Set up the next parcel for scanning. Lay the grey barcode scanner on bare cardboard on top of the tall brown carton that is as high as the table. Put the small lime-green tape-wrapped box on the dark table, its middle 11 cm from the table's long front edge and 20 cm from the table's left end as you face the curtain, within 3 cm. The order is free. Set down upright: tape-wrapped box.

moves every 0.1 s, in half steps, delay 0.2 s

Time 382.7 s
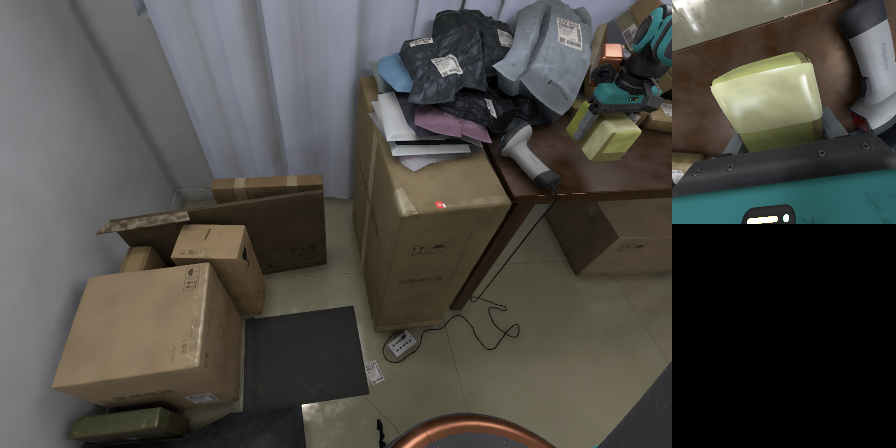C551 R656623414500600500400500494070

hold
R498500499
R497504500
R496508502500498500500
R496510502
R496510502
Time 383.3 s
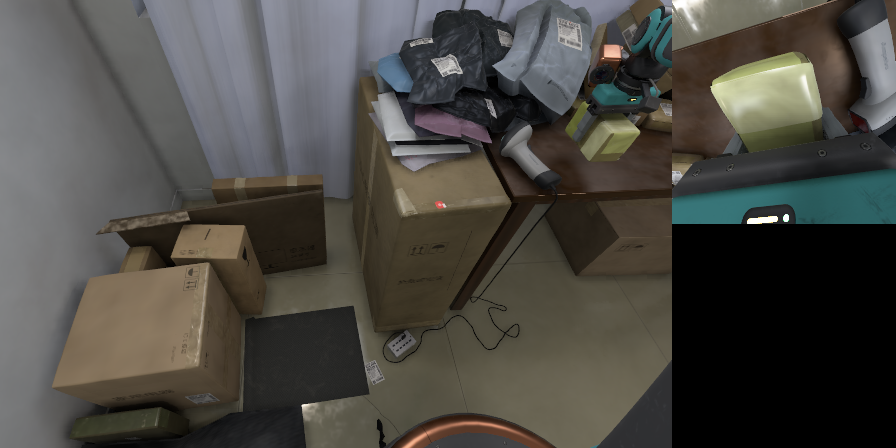C551 R656625415500600500400500494070

R496510502
R496510502
R496510502
R496510502
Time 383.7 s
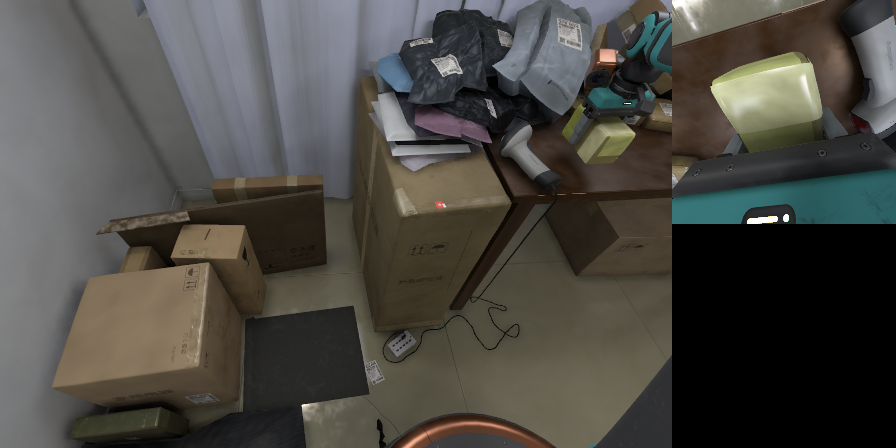C551 R656627415500600500400500493070

R496510502
R497510500
R497512500
R498512499
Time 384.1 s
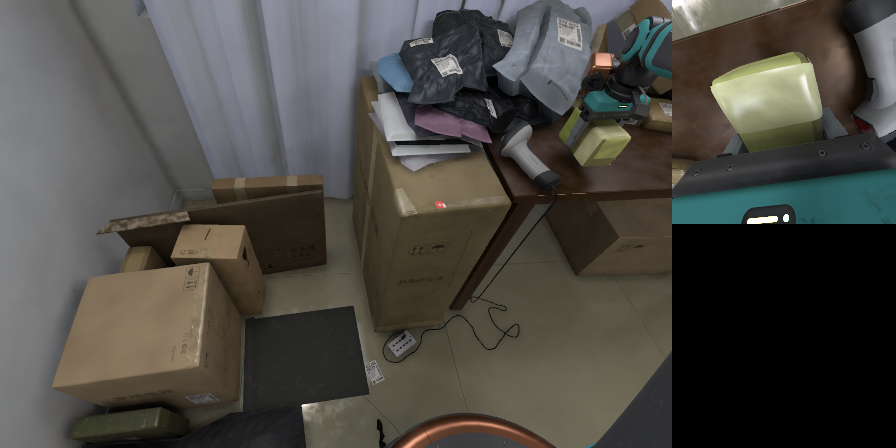C551 R655629416500600500400500493070

R500512497
R500512497
R500510497
R498510499
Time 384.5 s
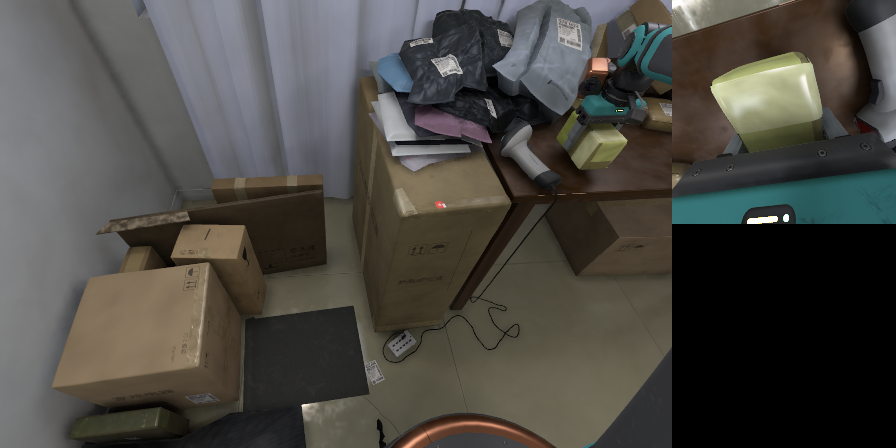C551 R655632416500600500400500493070

R498508499
R498508499
R498506499
R497504497
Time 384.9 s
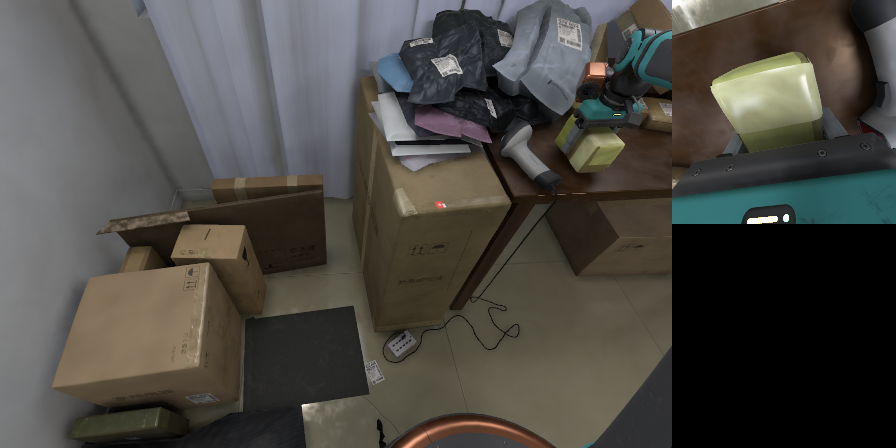C551 R655635416500600500400500493070

R498504499
R500504497
R500504497
R500504497
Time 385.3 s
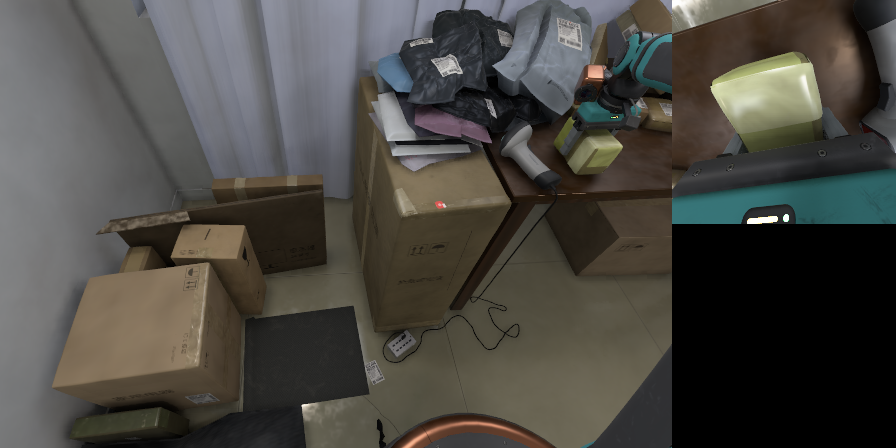C551 R655636416500600500400500493070

R498504499
R498504499
R497506497
R498496499
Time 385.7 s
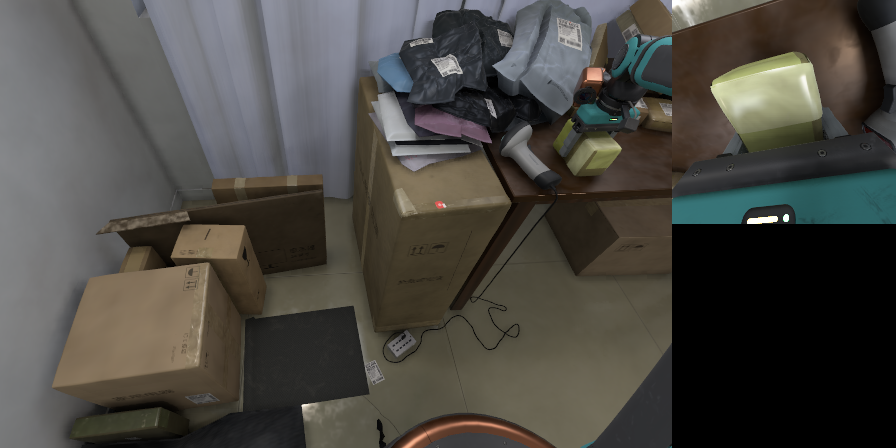C551 R655637416500600500400500493070

R498496499
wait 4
R498496499500500500526
hold
hold
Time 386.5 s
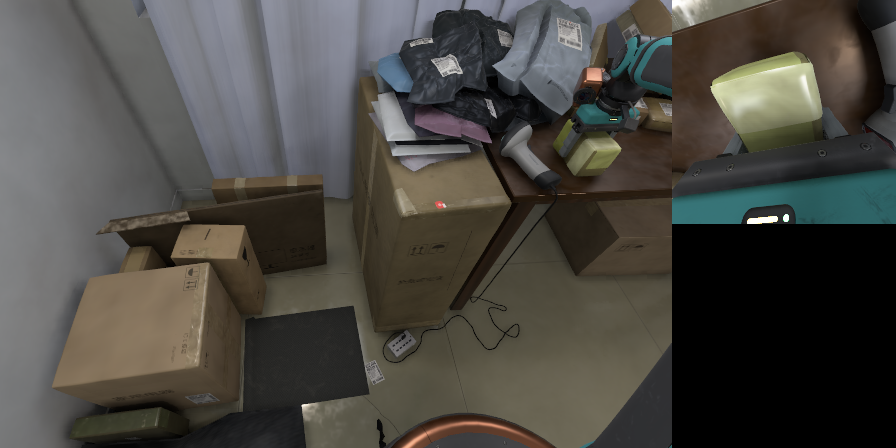C551 R655637416500600500400500493082

hold
R497496497
R497484497
R498468499
R500446497
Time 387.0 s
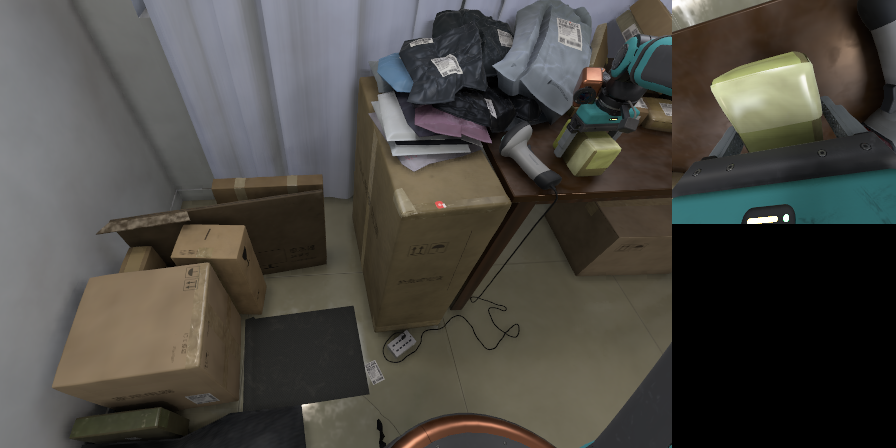C551 R655636416500600499400500493096

R500428497
R497416497503500500500
R494412498
R494420498
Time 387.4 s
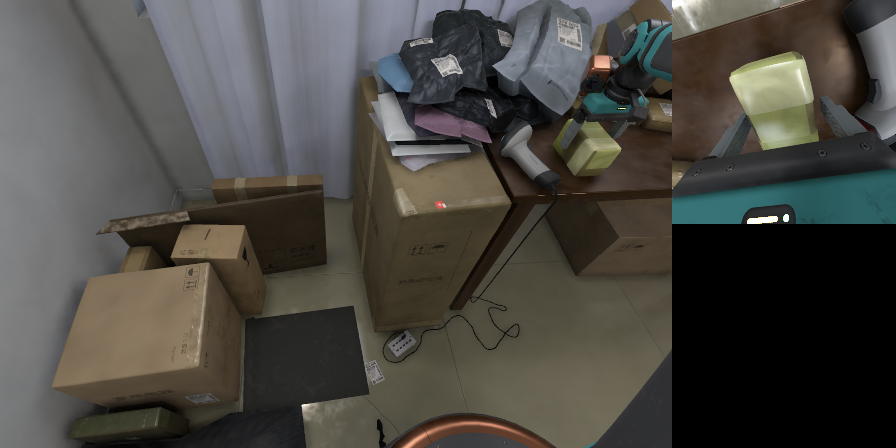C551 R655627416500600500400500493096

R493436496
R495460496
R497480497
hold
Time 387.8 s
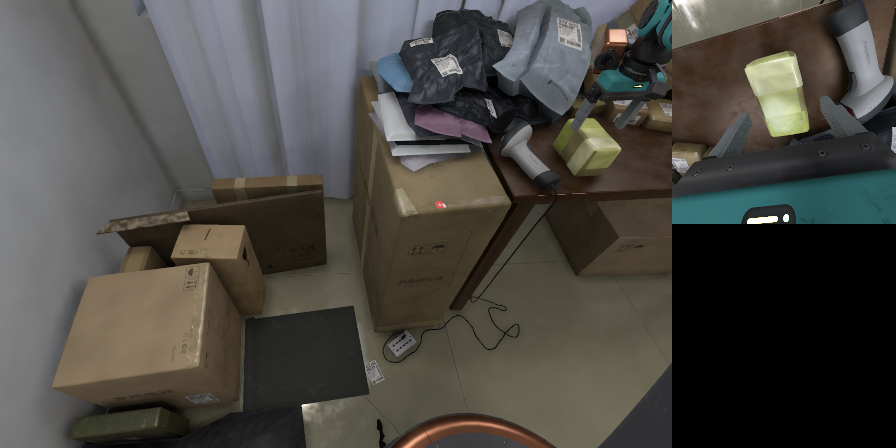C551 R654615416500600501400500493096

hold
hold
R485496495500496500500
R471494491500492500503
R446490486498486499500
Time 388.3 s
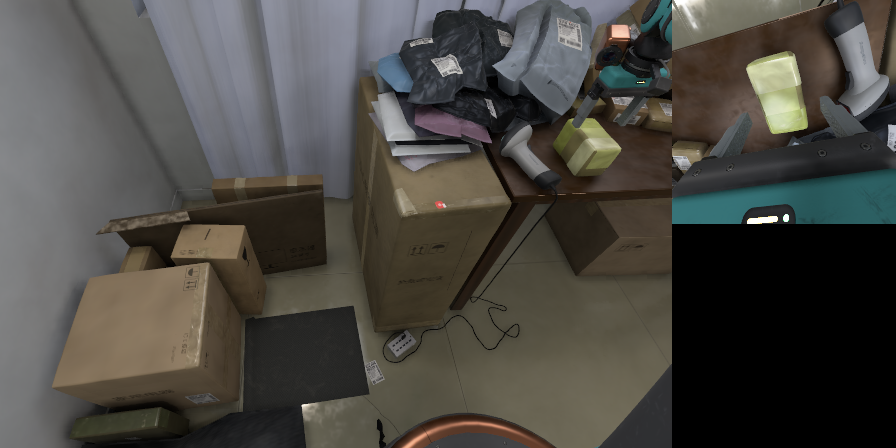C551 R654615416500600501400500493096

R429488481498482499487
R410492478498478499500
R399500477500474500484
R394510473500474500500
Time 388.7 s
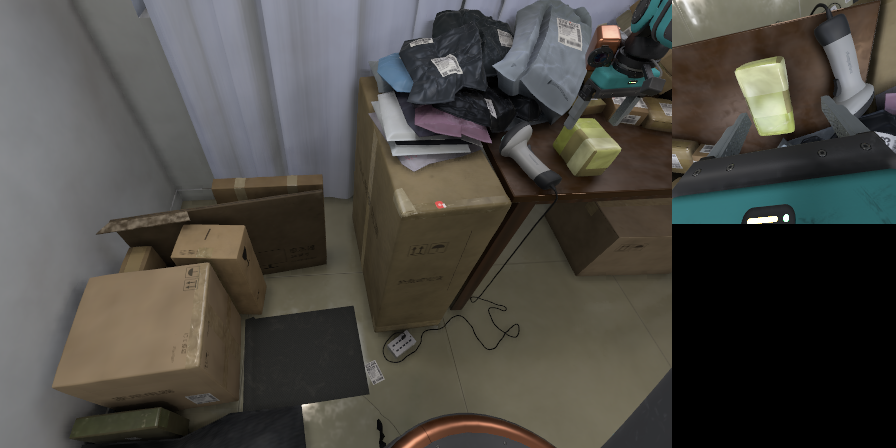C551 R646614414500600500401500485086

R395518468500472500495
R410532470499476502500
R429540476499478502500
R453544484
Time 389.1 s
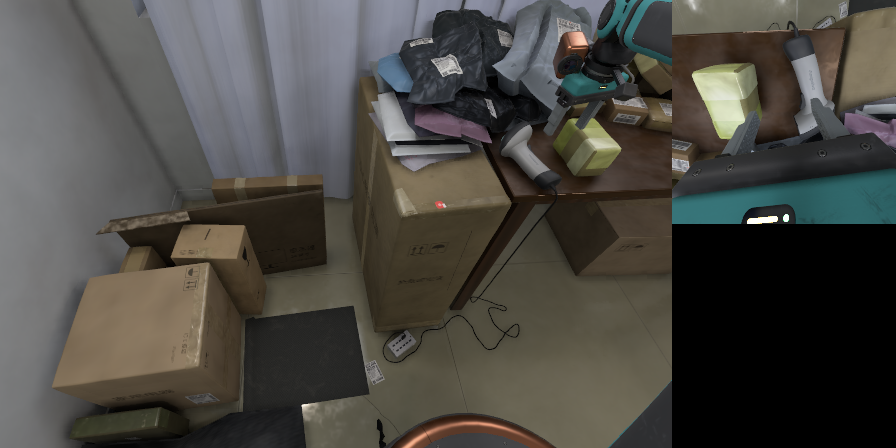C551 R627617409501600500405501468072

R472536489
R487522494500498500500
hold
hold
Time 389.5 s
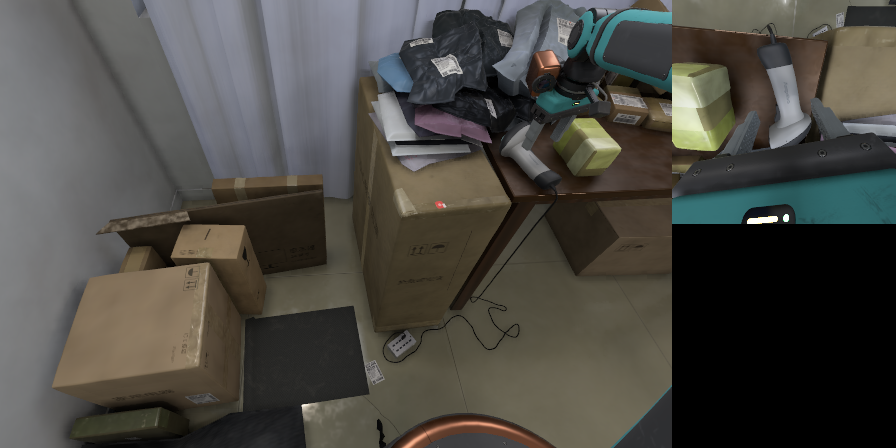C551 R621624407501600499407500463072

hold
R498504496500500500503
R498512496500500500497
R495526496
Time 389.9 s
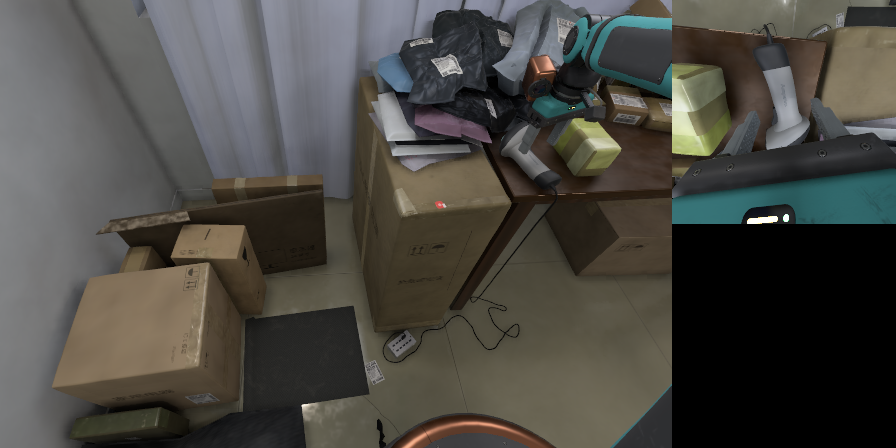C551 R621624407501600499407500462072

R495536496502500501500
R495546496
R495552496502500501496
R497550497
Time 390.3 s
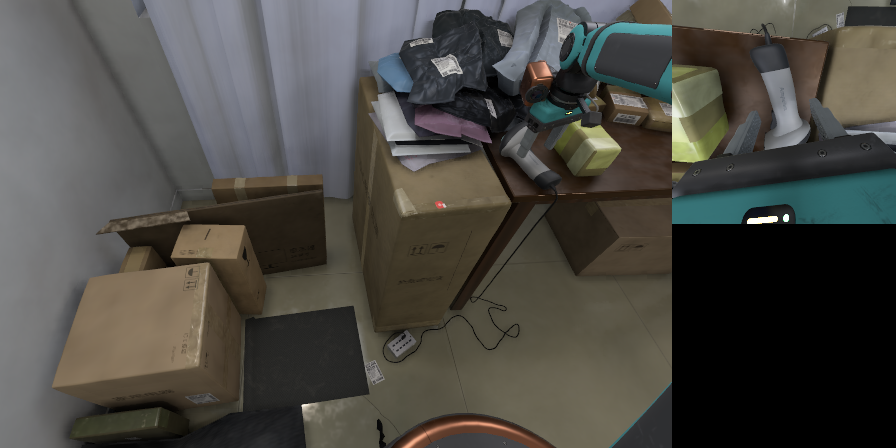C551 R620630406500600500407500462069

R497546497
R497534497
R497526497
hold
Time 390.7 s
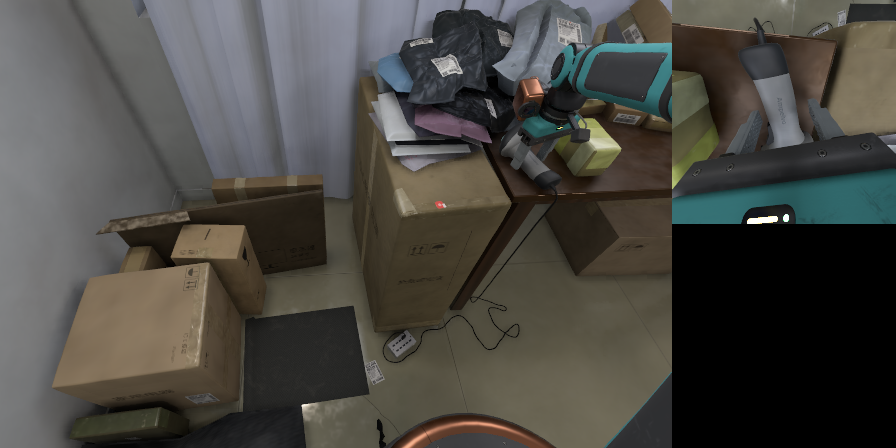C551 R620638406500600500407500462065

R498506499501500498503
hold
hold
R500496497502500501496
